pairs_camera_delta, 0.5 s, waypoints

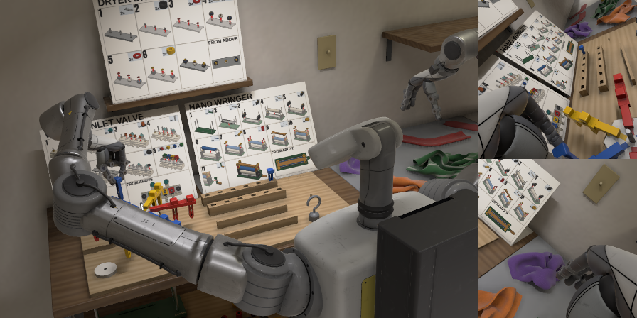R 528 -139 1563, 8 90 42, -46 -34 82, 104, tips 9 -10 133, 25 112 135, 7 113 135, -11 113 131. L -334 51 1471, 12 90 42, -64 39 -66, 4, tips 16 -36 134, 17 -64 135, 7 -49 68, -11 -46 60. Base. Camera 826, -8 -90 -42

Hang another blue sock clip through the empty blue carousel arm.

R: position x=+0 y=+0 z=+0 thumb thumb_x=+0 thumb_y=+0 thumb_z=+0 | L: position x=+2 y=+11 z=+6 rotation rx=-0.2 ry=-0.7 rz=-0.3 grip=-4 thumb thumb_x=+3 thumb_y=-29 thumb_z=-12 index index_x=+5 index_y=+28 index_z=-12 middle middle_x=+0 middle_y=+0 middle_z=+0 ring ring_x=+0 ring_y=+1 ring_z=+1 | base forward=+0 left=+0 turn_left=+0.0
